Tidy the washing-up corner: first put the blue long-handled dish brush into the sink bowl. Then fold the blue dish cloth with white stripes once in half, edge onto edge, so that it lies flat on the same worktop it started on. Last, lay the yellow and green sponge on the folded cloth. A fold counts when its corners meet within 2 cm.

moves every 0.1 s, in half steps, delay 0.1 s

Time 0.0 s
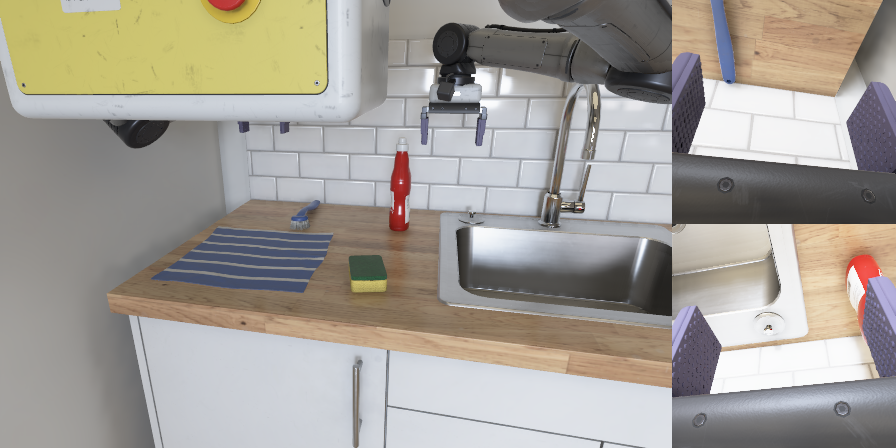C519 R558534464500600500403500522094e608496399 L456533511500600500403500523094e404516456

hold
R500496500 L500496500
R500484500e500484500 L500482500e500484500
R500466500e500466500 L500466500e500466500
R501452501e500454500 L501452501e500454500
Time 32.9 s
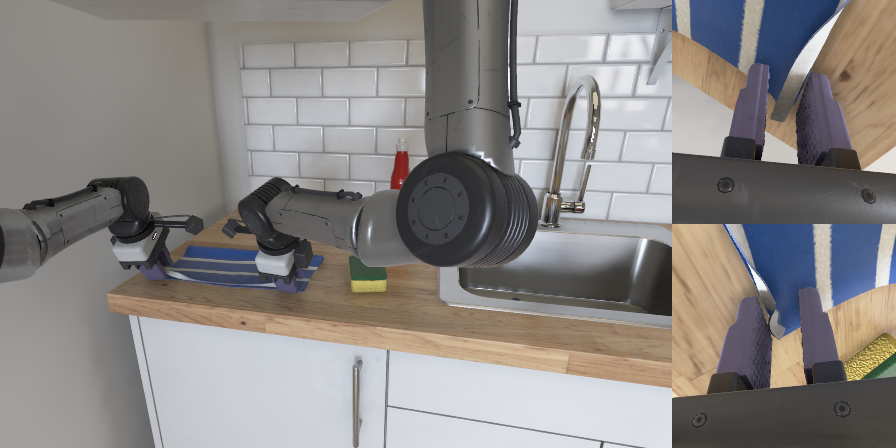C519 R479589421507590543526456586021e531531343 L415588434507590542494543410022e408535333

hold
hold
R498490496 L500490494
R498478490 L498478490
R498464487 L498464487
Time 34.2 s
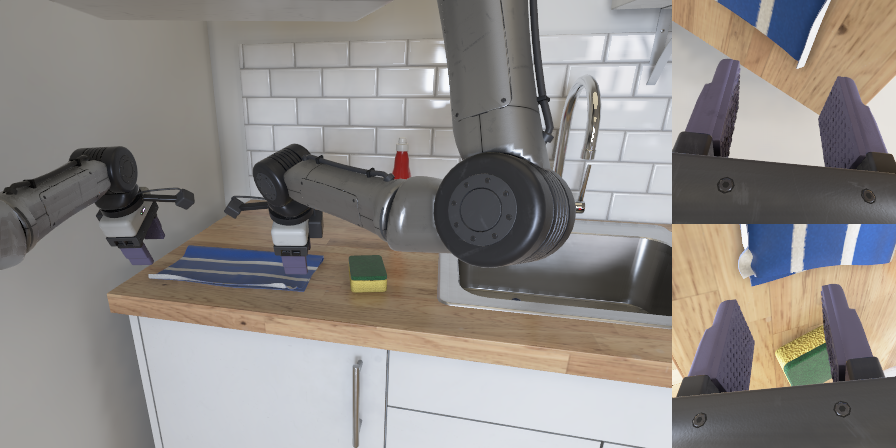C519 R484577419501592540501460592051e541530344 L413575430506590543498543410054e409533328

R524502506491462492500e556508542 L496494496500494500500
R526500508491464492500e552504541 L497496497500494500500
R524500506493464493500e551502540 L496496496501494501500
R524500506493464493500 L496496496501494501500
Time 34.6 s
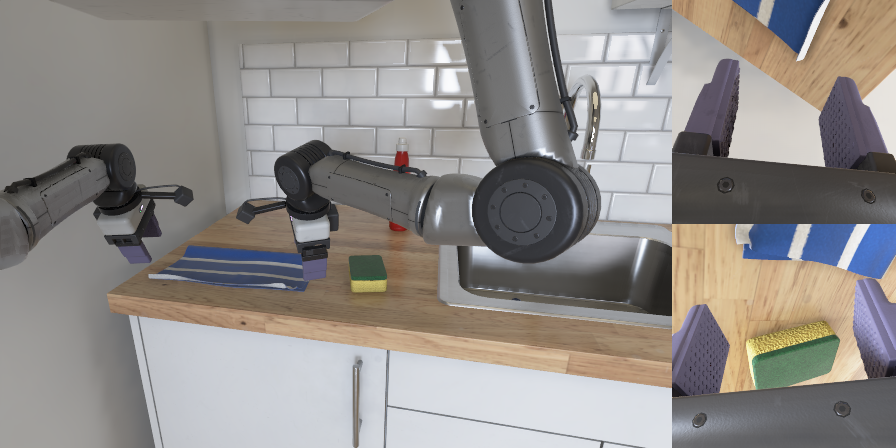C519 R489577421496594534474466590087e553532352 L412574429504590543502543410054e410532327

R527500506493462493500 L496496496500494500500
R526500508493462493500 L494494497500494500500
R526502508493464493500 L494494497500494500500
R524500506491464492500 L494496495500494500500
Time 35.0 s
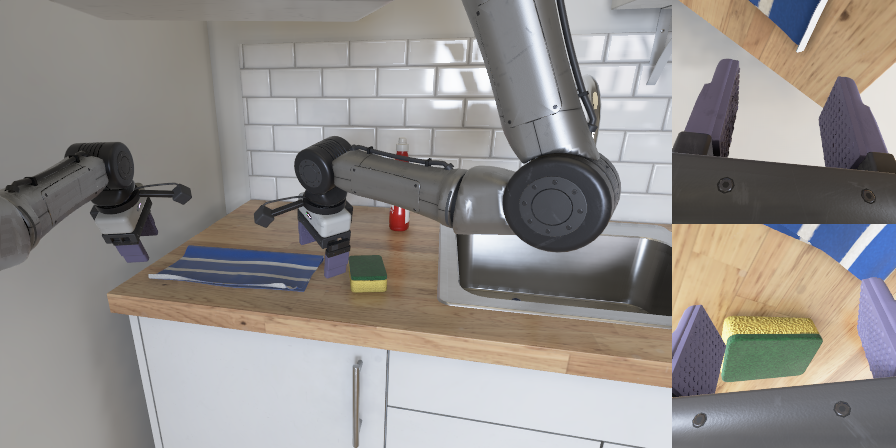C519 R494577422493596528448473581088e563531360 L411573428501590543505543410054e412532326

R526500505491464492500e545490548 L494496495500494500500
R526500508493462493500 L494494495500494500500
R527500506493462493500 L496494496500494500500
R527500506493464493500 L496496496500494500500
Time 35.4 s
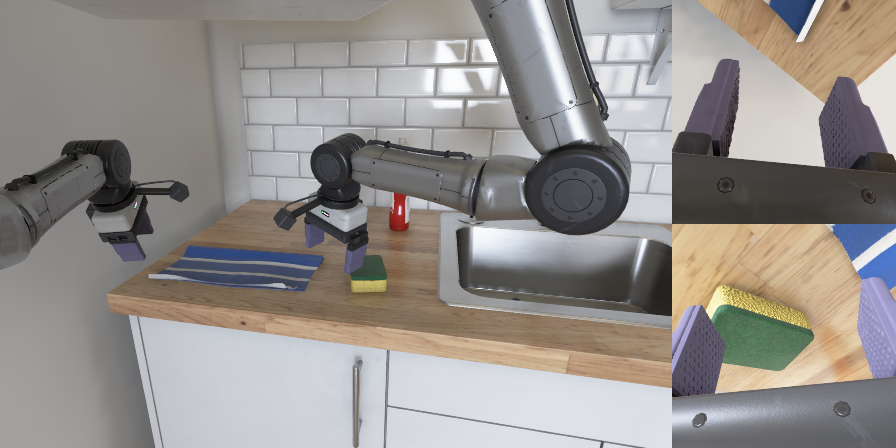C519 R500577424492598519425481563088e574529372 L410572427499590543510543410054e414532325

R526500505493464493500 L494496495500494500500
R524500506491464492500 L494496495500494500500
R526500508491462492500 L494496495500494500500
R526500508493462493500 L494494497500494500500
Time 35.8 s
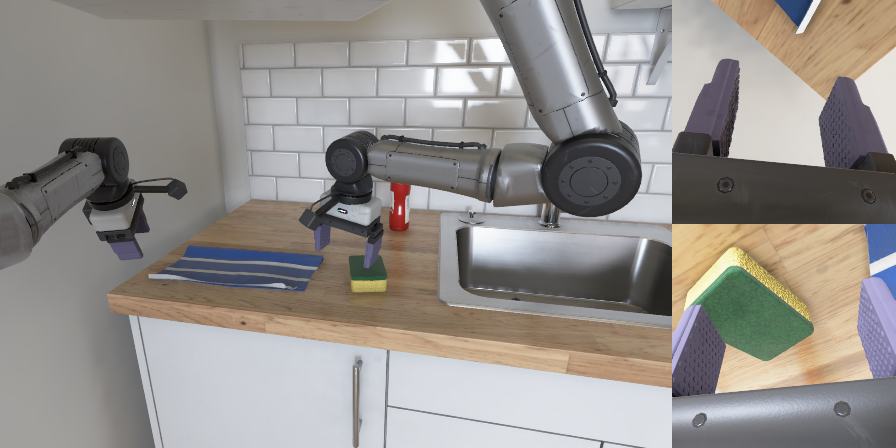C519 R505577425493599513411488544088e579527378 L409571426498590543513543411054e415531324

R528500505493464493500 L496494496500494500500
R527500506493464493500 L494496495500494500500
R527500506493464493500 L494496495500494500500
R527500506491462492500 L494494497500494500500
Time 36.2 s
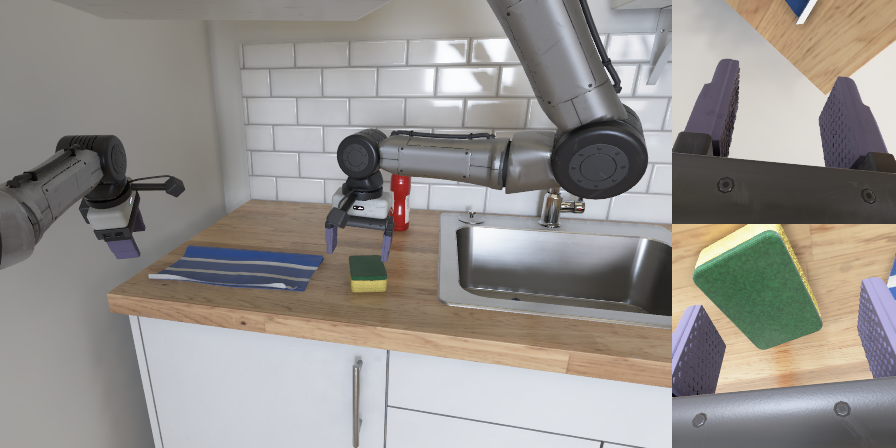C519 R511577426496600505401495515088e586522388 L408570425496590543518543412054e417531323

R526500508493466493500 L496494496500494500500
R516500504496478496500
hold
hold
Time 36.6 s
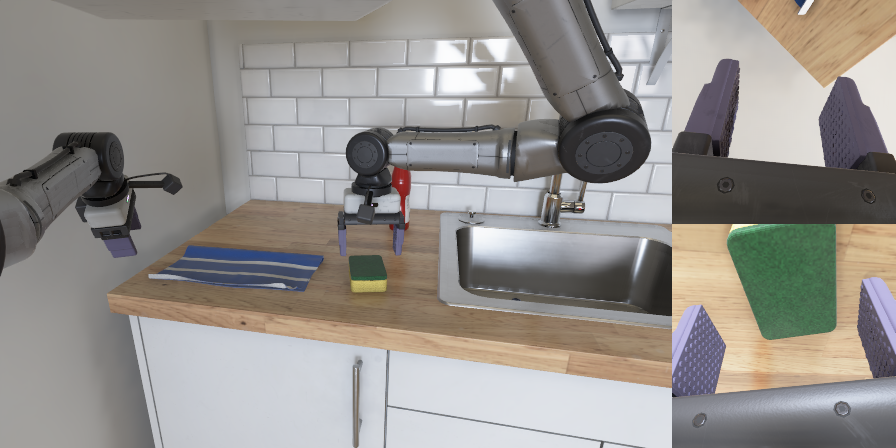C519 R516577427499600501400499496088e589520392 L407569424494590543521543412054e418531323

hold
R496516507500504500500
R493534513
R493544510500504500500e486512506
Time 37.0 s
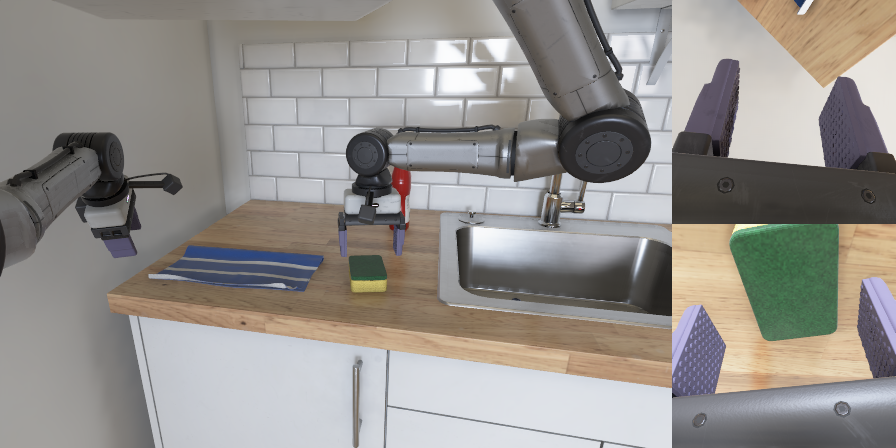C519 R515579428500600500400500497088e587521392 L407569424494590543521543412054e418531323

R497546503
R500544500500500500500
R500538500
R500524500
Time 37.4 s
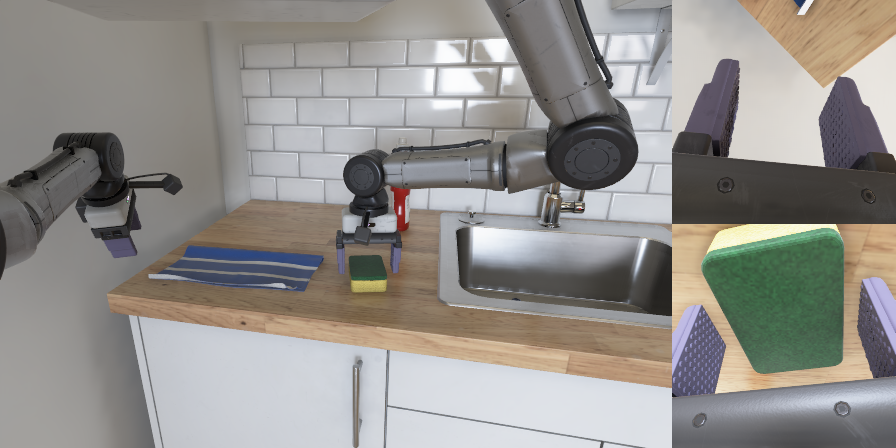C519 R515587429500600500400500498088e586522393 L407569424494590543521543412054e418531323

hold
hold
R500498500500500500462
hold
hold
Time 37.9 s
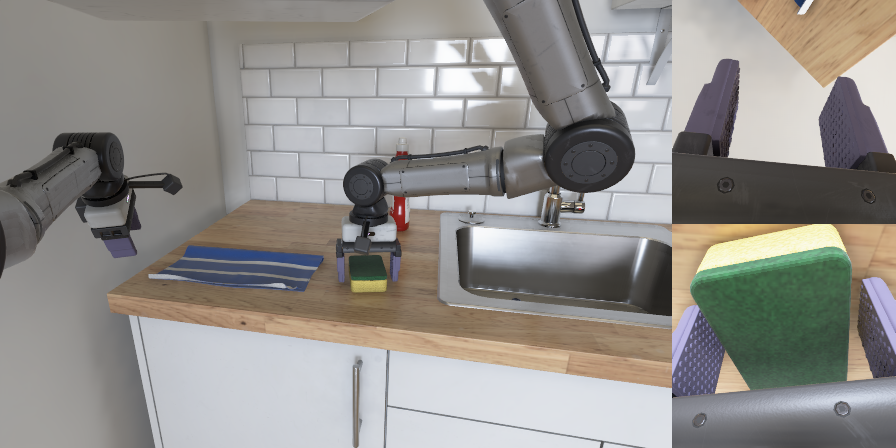C519 R515590429500600500400500497088e585523392 L407569424494590543521543412054e418531323

hold
hold
hold
hold
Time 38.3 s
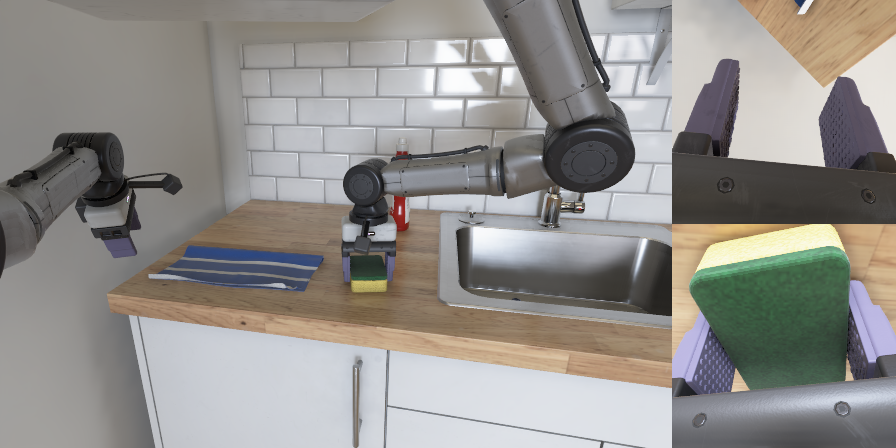C519 R515590429500600500400500498060e585523392 L407569424494590543521543412054e418531323

hold
hold
hold
R486472503
R466444507500502500500
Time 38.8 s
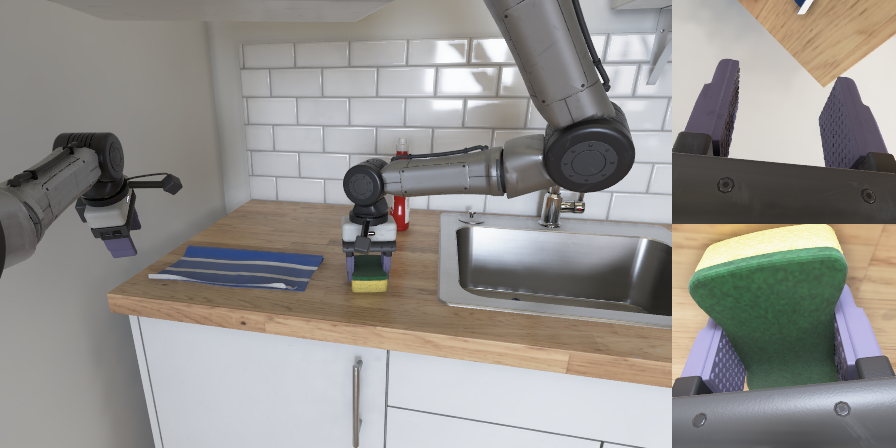C519 R515590429500600500400500498053e585523392 L407569424494590543521543412054e418531323

R441438513500504500500
R423452515500506500500
R404470517500506500500
R394486519500508500500
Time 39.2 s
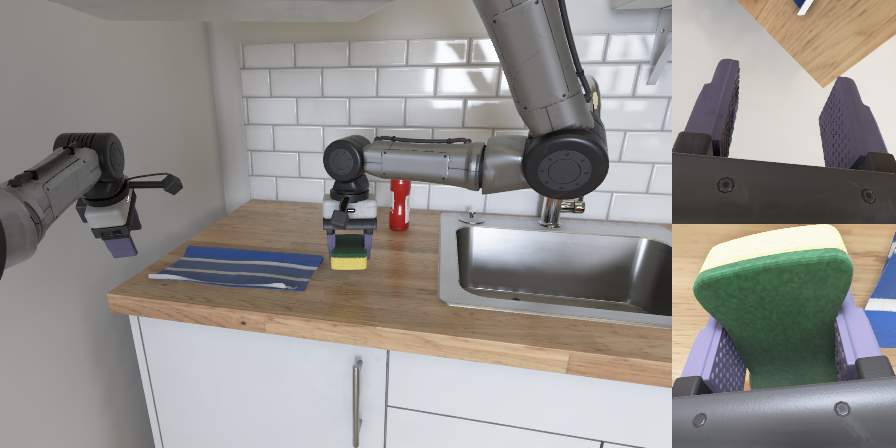C519 R501578432499600500400499501053e572530397 L407569424494590543521543412054e418531323

R389496522500508500500
R387498523500508500500e392528533
R389498522500506500500
R389498522500506500500
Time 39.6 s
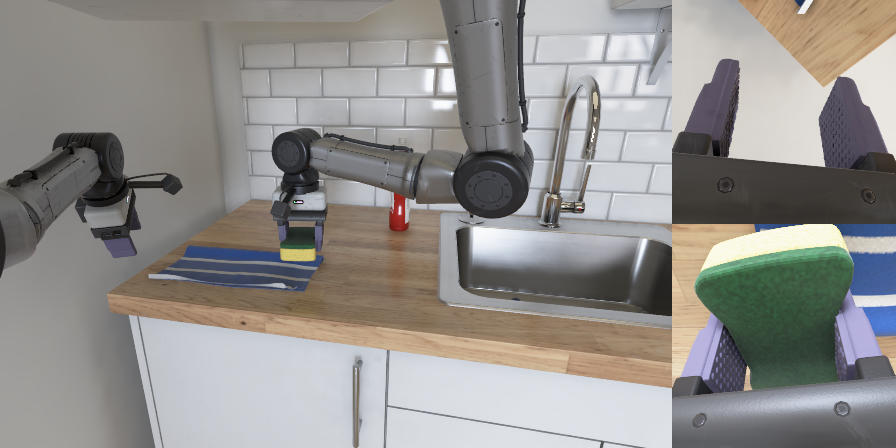C519 R481577435500600500400500506053e555535401 L407569424494590543521543412054e418531323

R394506519500508500500
R400516518501508501500
R420536515
R442550512500504500500
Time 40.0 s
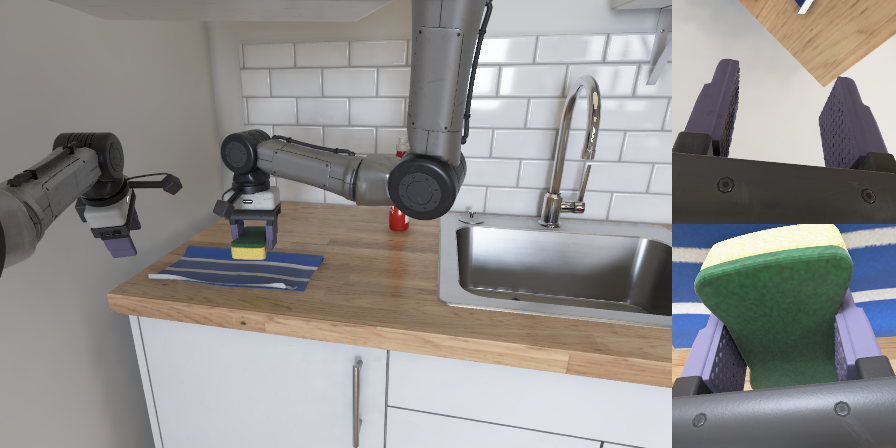C519 R458579440500600500401500511053e533537406 L407569424494590543521543412054e418531323

R468550505
R486538503
R499522501
R500508500
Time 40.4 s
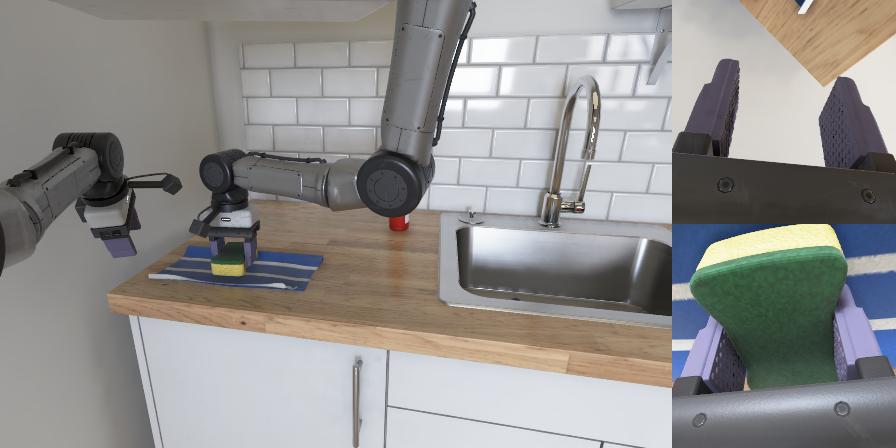C519 R450588441500600500401500513053e523536407 L407569424494590543521543412054e418531323

hold
hold
R500500500500500500529
hold
hold
